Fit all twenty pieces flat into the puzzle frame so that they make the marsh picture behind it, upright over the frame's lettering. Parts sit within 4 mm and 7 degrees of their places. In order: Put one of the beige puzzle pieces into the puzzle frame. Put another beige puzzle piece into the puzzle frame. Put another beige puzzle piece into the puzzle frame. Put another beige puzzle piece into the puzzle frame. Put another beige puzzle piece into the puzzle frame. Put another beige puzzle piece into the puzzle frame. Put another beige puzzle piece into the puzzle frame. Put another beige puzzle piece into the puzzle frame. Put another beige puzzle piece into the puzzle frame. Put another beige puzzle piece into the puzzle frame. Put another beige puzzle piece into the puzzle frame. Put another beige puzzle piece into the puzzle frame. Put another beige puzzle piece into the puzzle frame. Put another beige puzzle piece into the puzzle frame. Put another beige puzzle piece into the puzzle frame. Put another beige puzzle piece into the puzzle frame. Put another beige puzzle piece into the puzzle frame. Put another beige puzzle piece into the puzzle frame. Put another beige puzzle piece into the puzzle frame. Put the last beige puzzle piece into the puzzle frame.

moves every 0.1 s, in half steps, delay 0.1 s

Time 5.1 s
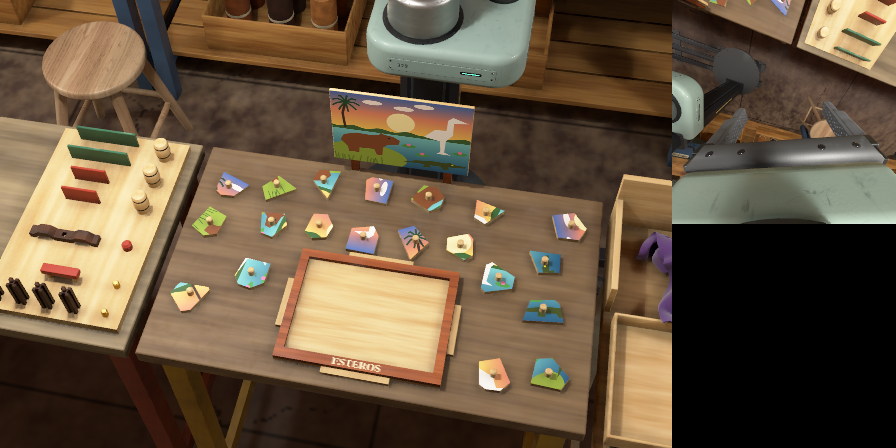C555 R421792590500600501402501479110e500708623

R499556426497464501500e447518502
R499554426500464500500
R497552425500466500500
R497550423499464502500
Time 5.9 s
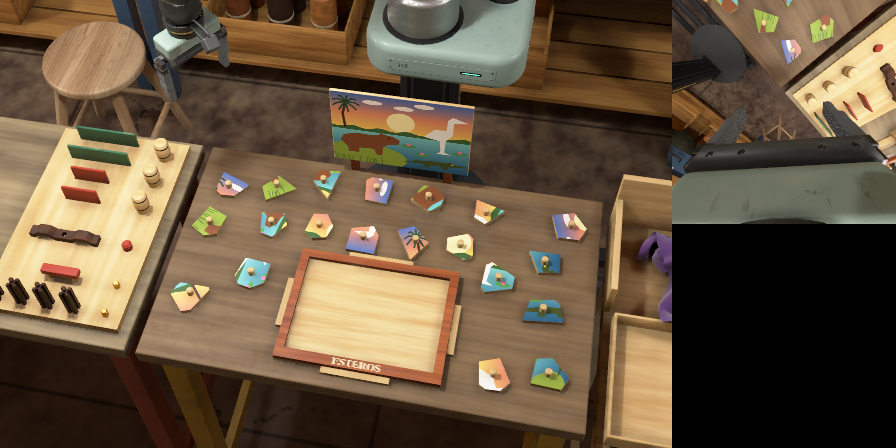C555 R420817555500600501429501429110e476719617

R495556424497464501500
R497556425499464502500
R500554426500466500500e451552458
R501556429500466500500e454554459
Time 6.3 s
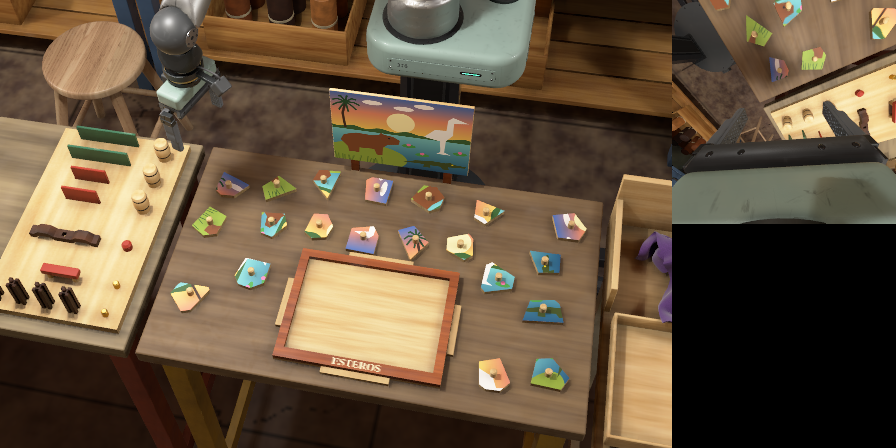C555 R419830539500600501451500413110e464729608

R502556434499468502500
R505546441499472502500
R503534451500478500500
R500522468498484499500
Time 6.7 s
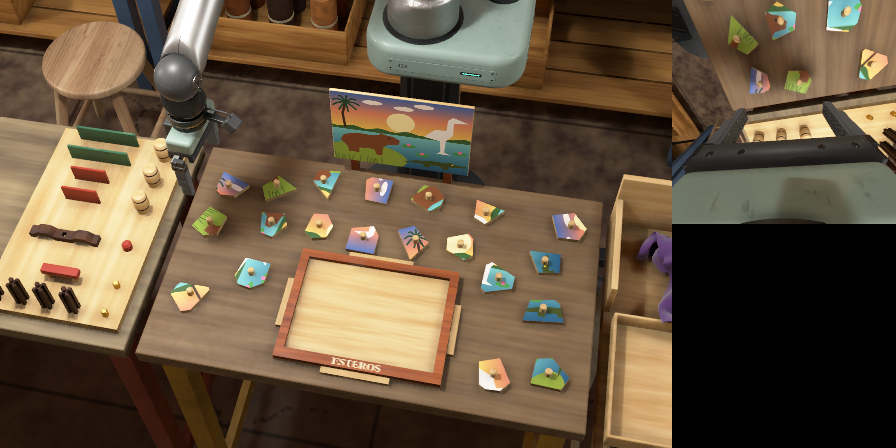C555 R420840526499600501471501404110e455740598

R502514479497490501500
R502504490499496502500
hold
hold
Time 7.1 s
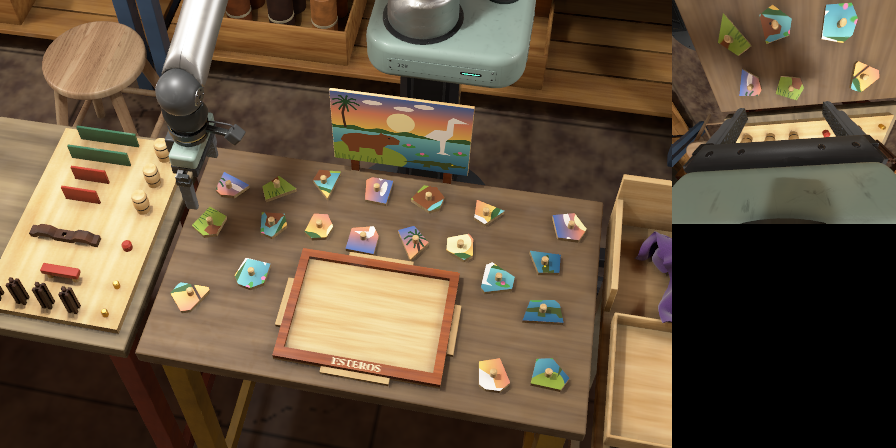C555 R420843521499600500479500402110e454744594

R499500502
R500500500
R508500497
R520502493
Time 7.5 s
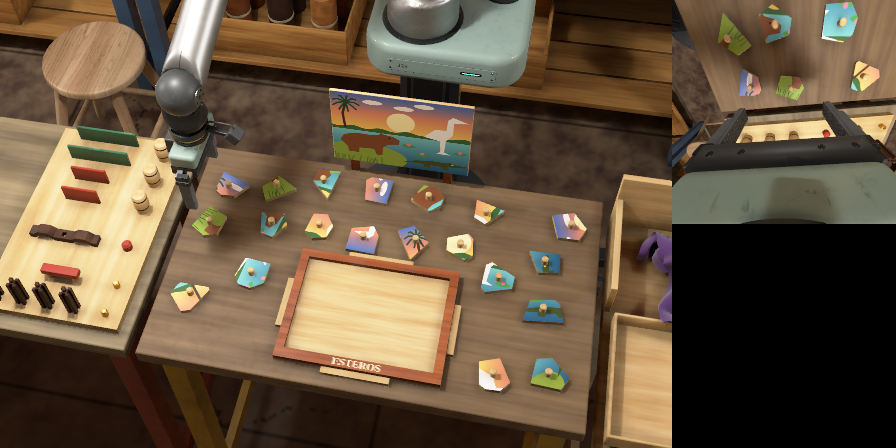C555 R420843521499600500479500402110e454744594

R538506486
R555512477
R571514471
R578514468
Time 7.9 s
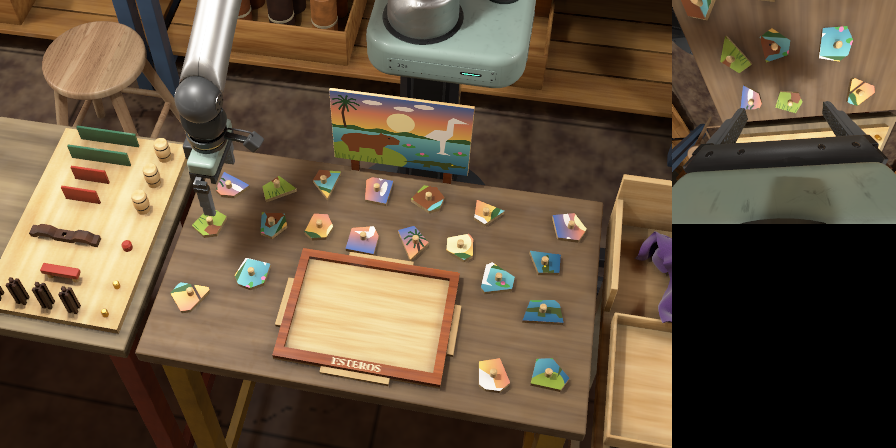C555 R430845517499600500479500402110e456742592

R575514471
R564514477
R543510485e505500487
R526508489
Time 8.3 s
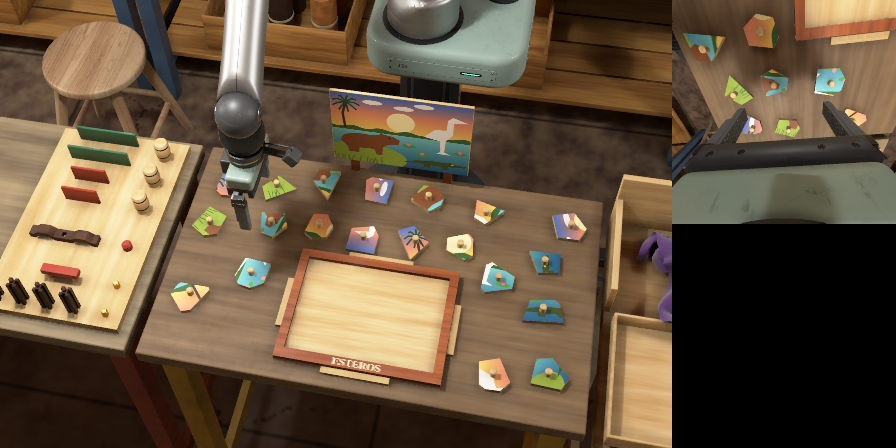C555 R445848512499600500479500402110e461740586

hold
hold
hold
R509500499
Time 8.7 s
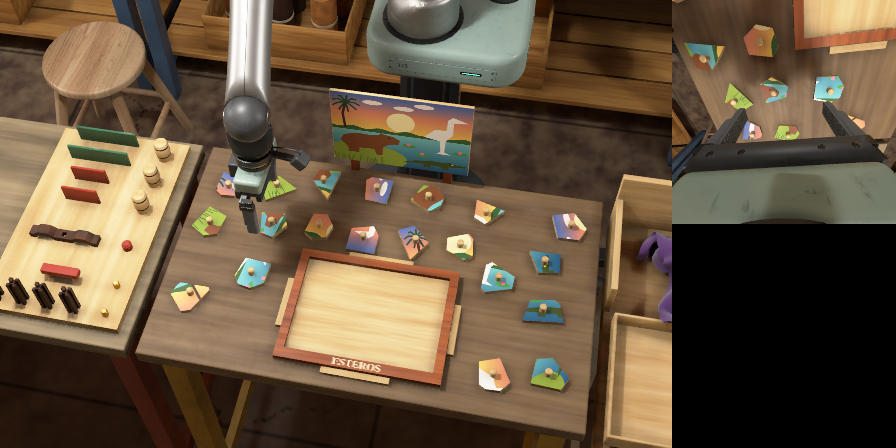C555 R447849511499600500479500402110e461740585

R522500498
R540500497
R557498498
R574498499
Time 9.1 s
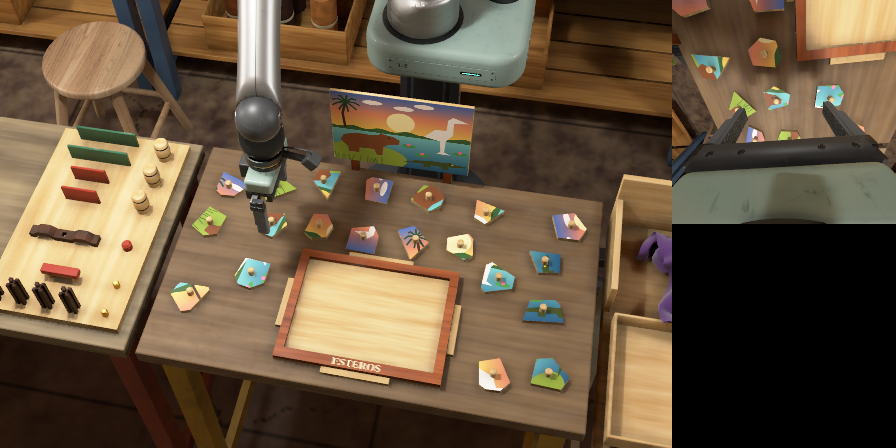C555 R454849511499600500479500402110e463739584

R582498500
R576500499
R562500498
R542502498
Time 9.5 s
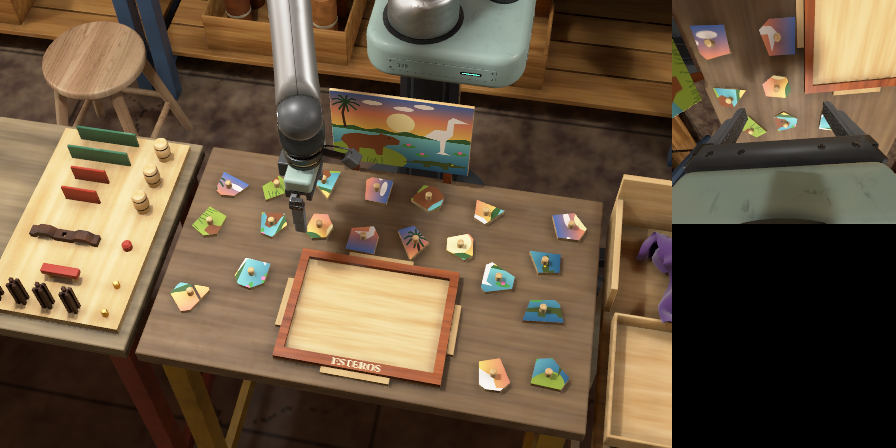C555 R470849511499600500479500402110e470734581

R526500500
R512500503
hold
hold
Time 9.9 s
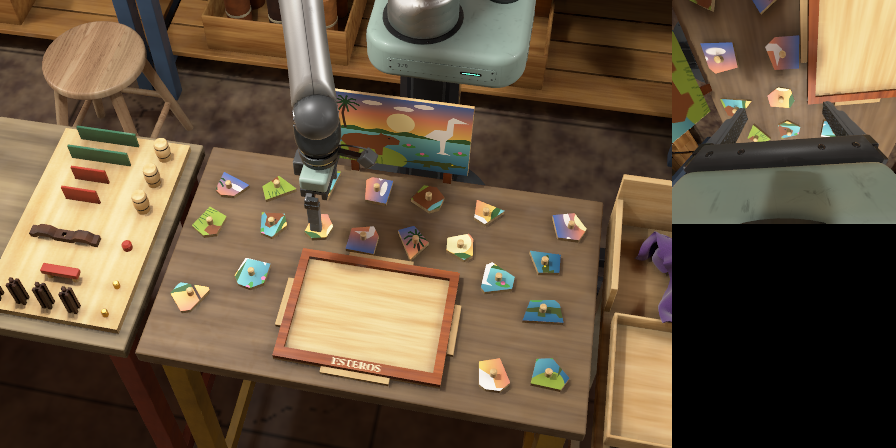C555 R475849511499600500479500402110e472732580

R510502498
R520502498
R535500493
R550500490
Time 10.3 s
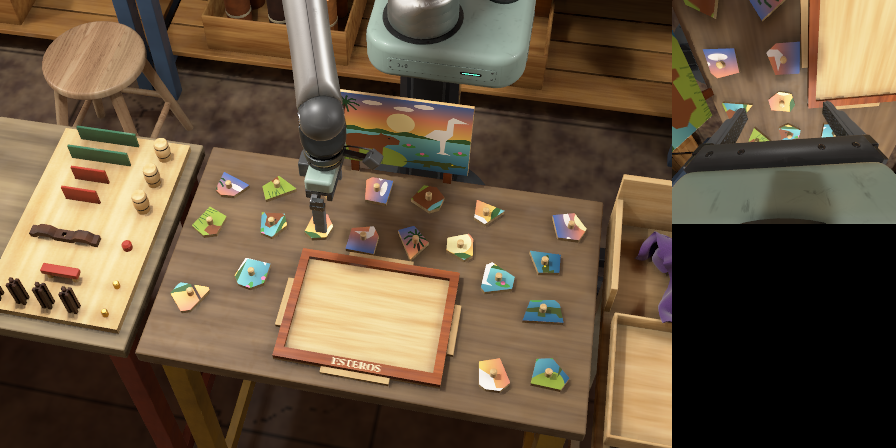C555 R478849510499600500479500402110e473732579

R563502489
R569502490e522498479
R567500491
R559500494
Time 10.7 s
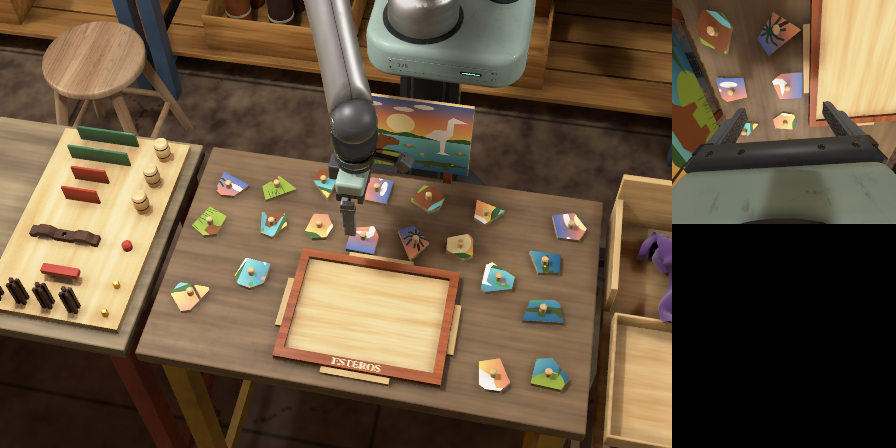C555 R490849508499600500479500402110e478731575

R542498498
R524498499
R511500500
hold
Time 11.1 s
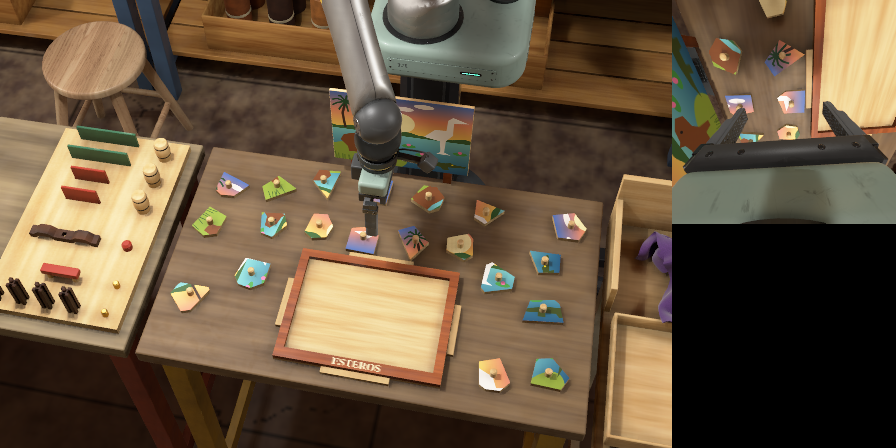C555 R500849508499600500479500402110e482730573

hold
hold
R508500497
R519500495
R538502492
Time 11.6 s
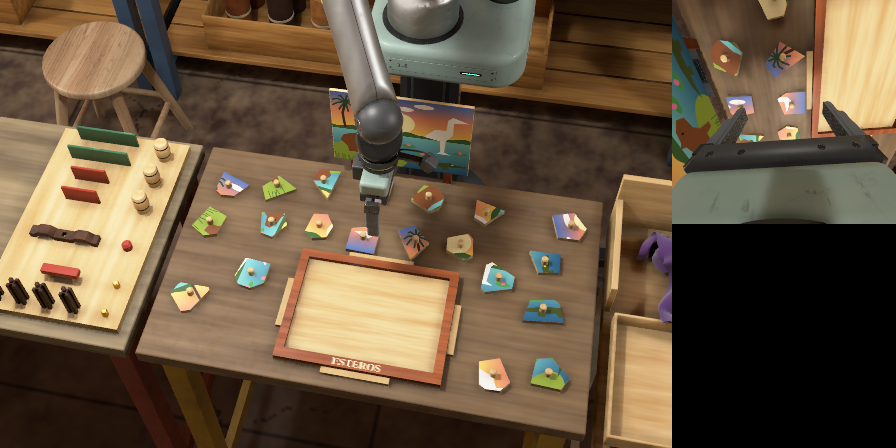C555 R501849508499600500479500402110e483730572

R552502489
R567502485
R574500483
R568500483
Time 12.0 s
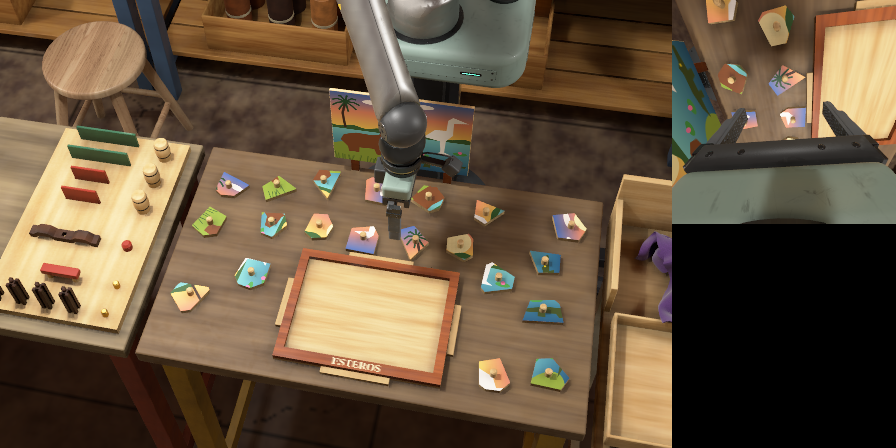C555 R512849505499600500479500402110e488730568

R556502485
R537502489
R523500492
R510498496
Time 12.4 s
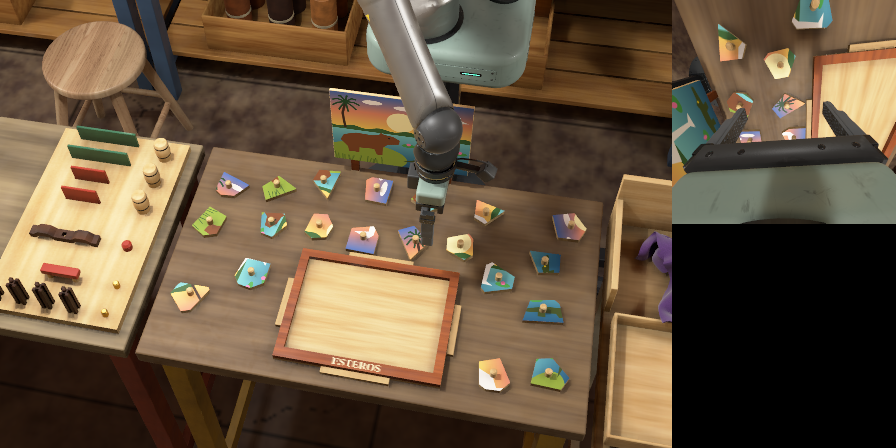C555 R524850503499600500479500402110e494731563

hold
hold
hold
R508500497
R519500491
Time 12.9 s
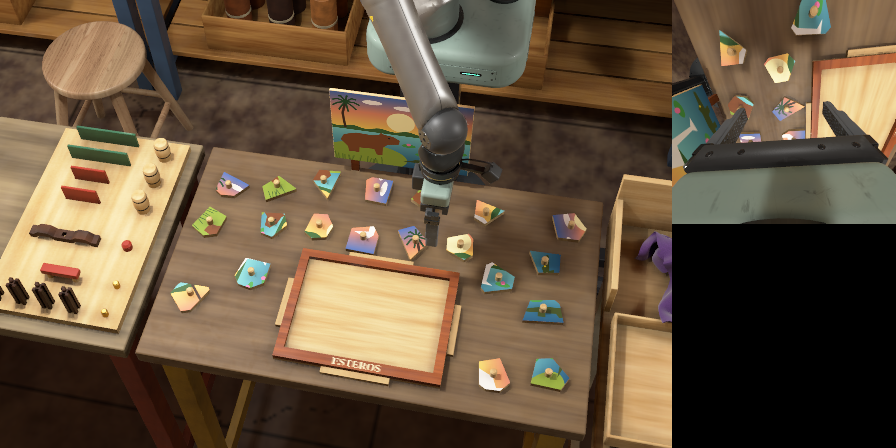C555 R525850502499600500479500402110e494732562

R537500483
R553500477e520516474
R566500471
R571498469
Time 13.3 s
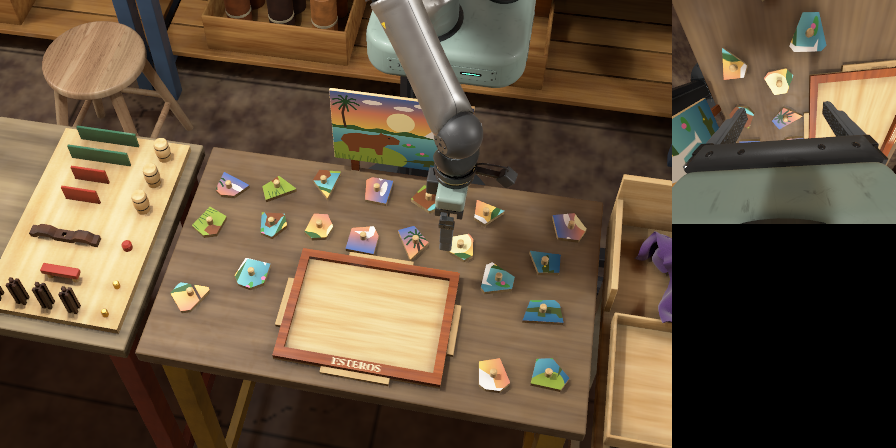C555 R533849499499600500479500402110e498734558

R569498470
R558496475
R540498482
R525500487
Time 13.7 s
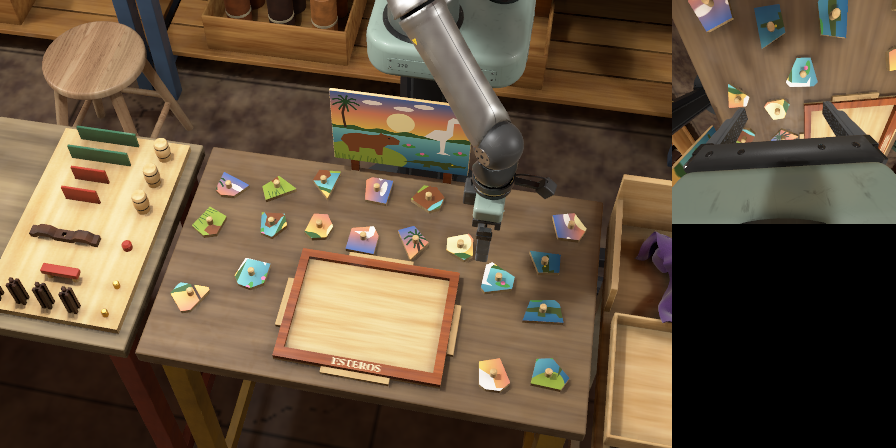C555 R548849492499600500479500402110e505738552

R510500491
hold
hold
R509500499
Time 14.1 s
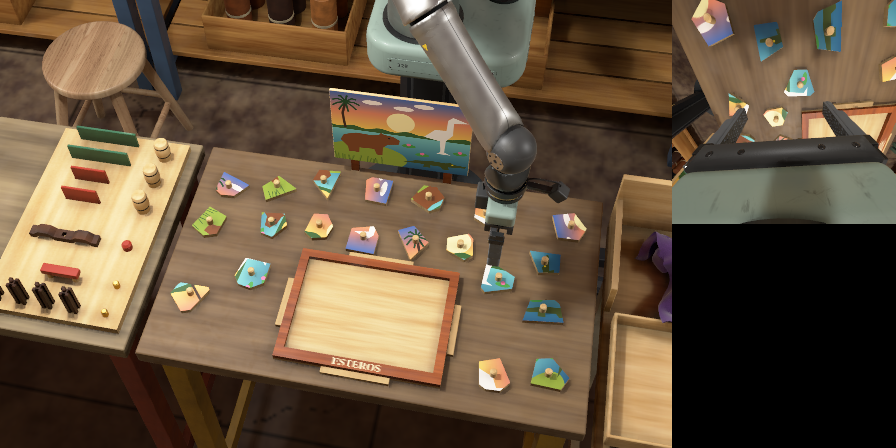C555 R551849491499600500479500402110e507739550

R521500496
R538500492
R553498487
R568498483
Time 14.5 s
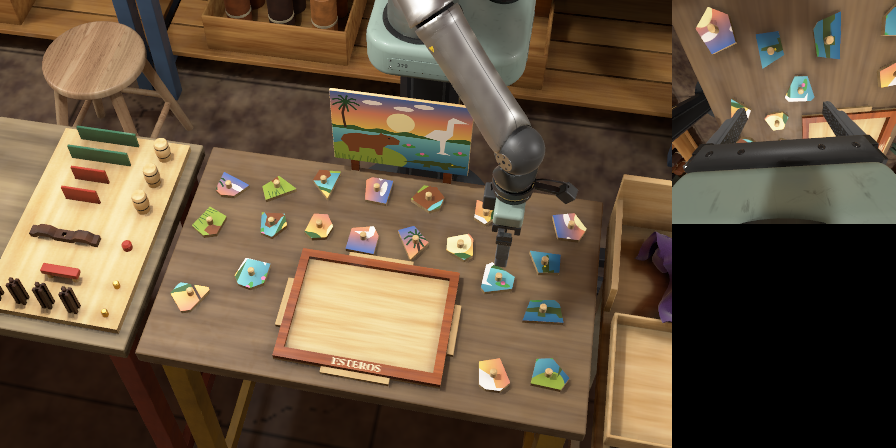C555 R554849490499600500479500402110e510740549

R576500480
R572504483
R563504483e535526478
R546502489
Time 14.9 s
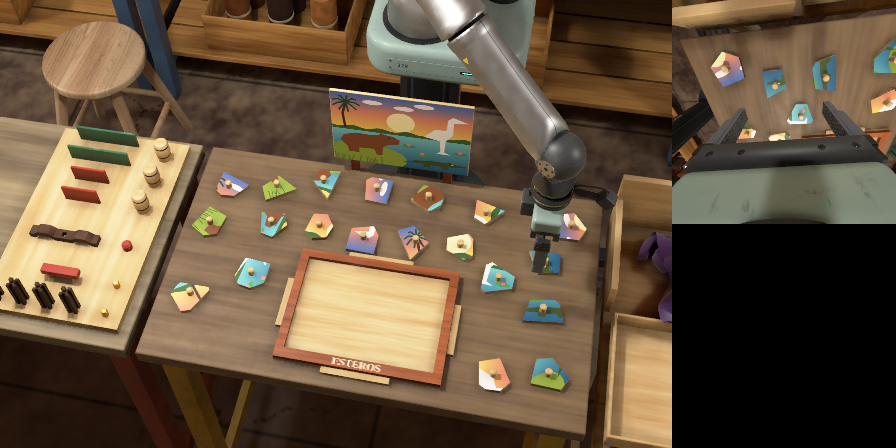C555 R571849486499600500479500402110e520744544

R526502494
R512500498
hold
hold
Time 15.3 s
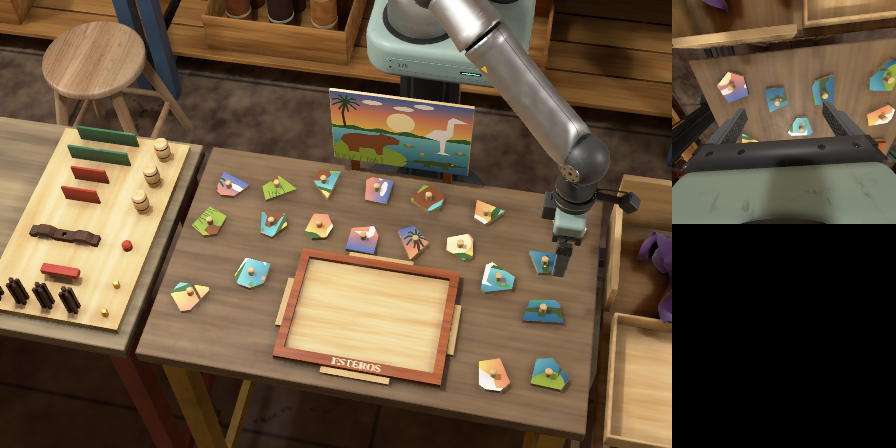C555 R578849485499600500479500402110e524747542

R499500497500504500500
R496500494500510500500
R490500487500518500500
R486498481500524500500
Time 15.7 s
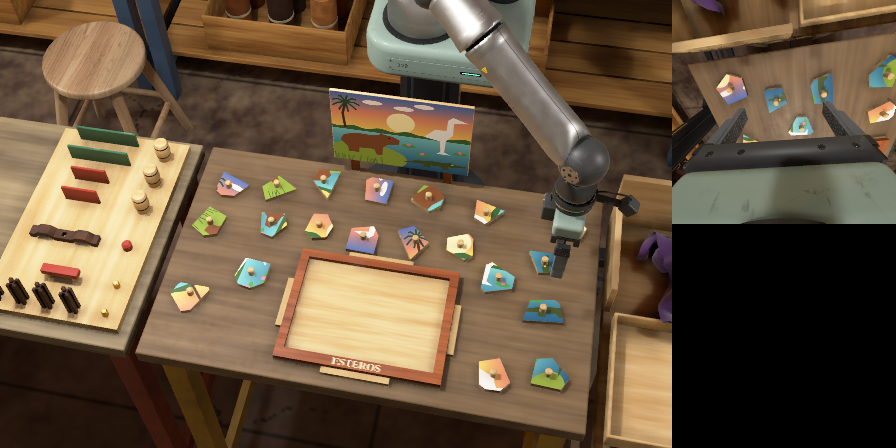C555 R578849484499600500475500403110e524747541

R483500478500530500500
R481502477500536500500
R481500473500538500500
R480500470500536500500
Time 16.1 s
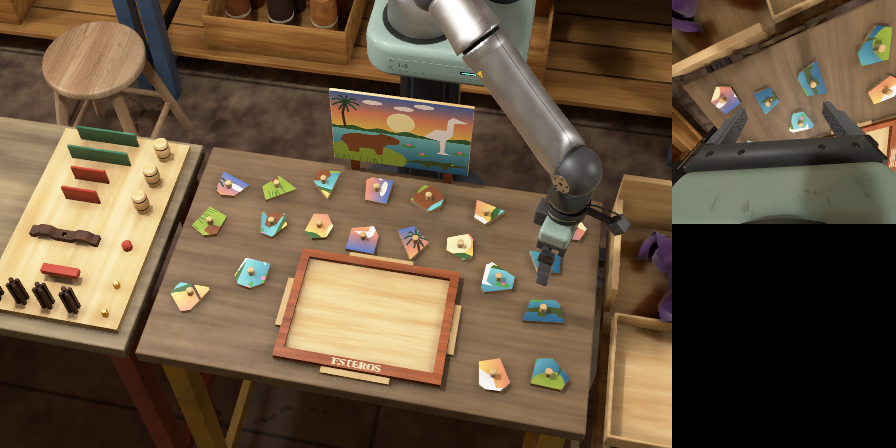C555 R574849479499600501451500413110e525748541

R480502470498536499500
R479500472498538499500
R481498473500538500500
R480500470500536500500
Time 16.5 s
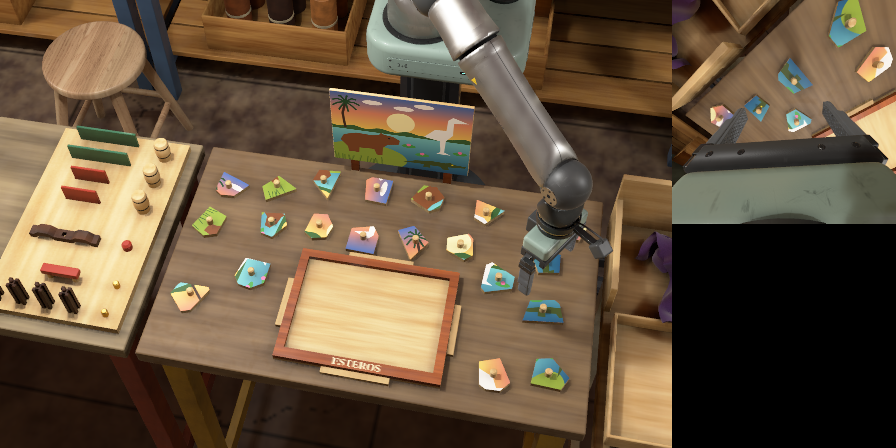C555 R570849472500600500428500431110e525750540

R481500468500536500500
R478500469500536500500
R479502472500536500500
R481500473500538500500
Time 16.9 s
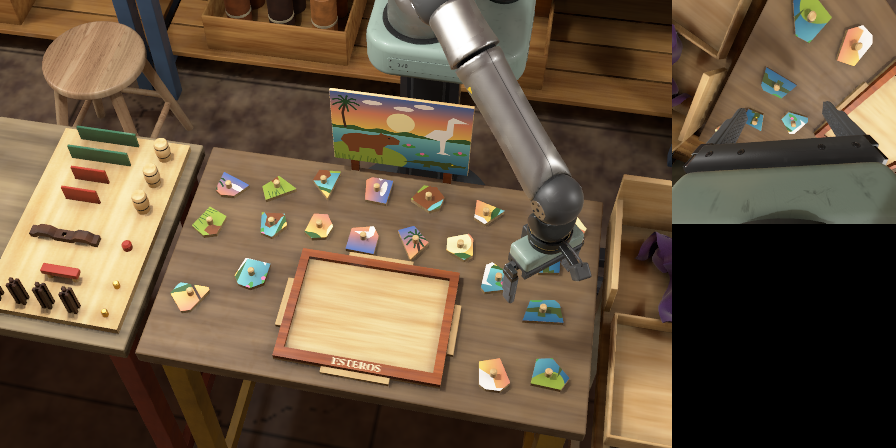C555 R566849465500600501412500453110e527753538

R483500473500538500500
R480502474500536500500e499518491
R480502474500536500500e498520490
R479500472499536502500
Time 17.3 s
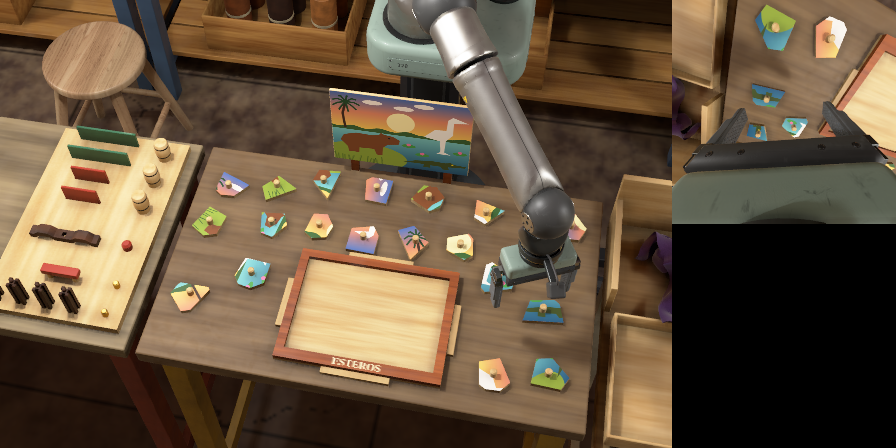C555 R562849459500600501402500480110e527757536

R479500472499536502500
R479500472500536500500
R480500474500534500500
R488500478500528500500
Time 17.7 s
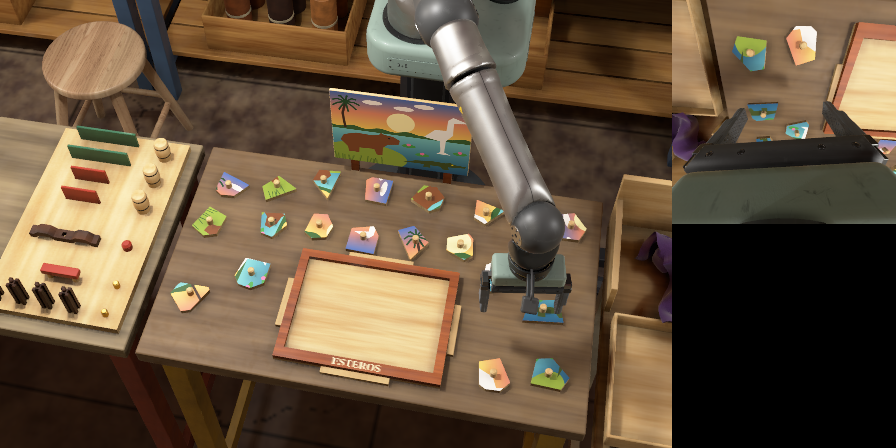C555 R558849453500600501400500508110e528762534

R492500484498520499500
R493500491498512499500
hold
hold
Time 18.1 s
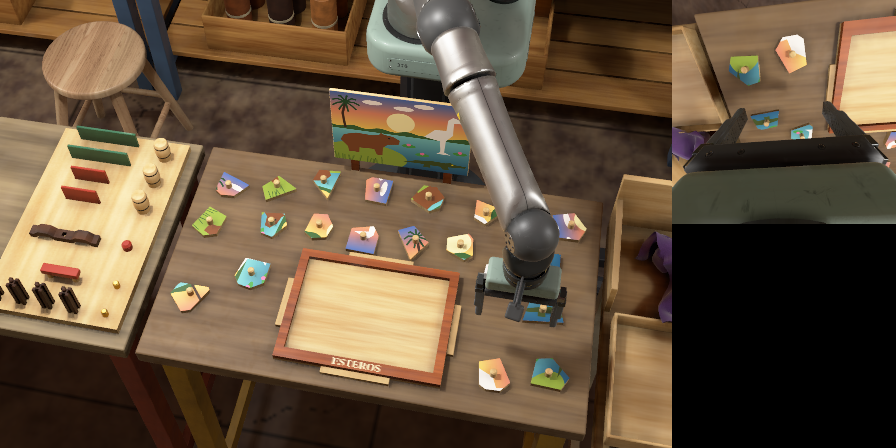C555 R556849450500600501402500521110e529765532

R501500498
hold
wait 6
R499500502
R498500506500502500495
